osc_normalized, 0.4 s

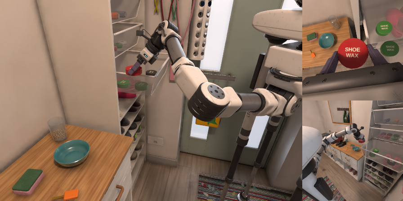R 627 -452 360, 48 -44 -76, -68 -73 0, 74. Camera 968 304 650, -43 -76 -48, -87 49 1

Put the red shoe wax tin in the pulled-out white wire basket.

[-0.462, -0.351, 0.094, 0.005, 0.001, -0.117, -0.17]
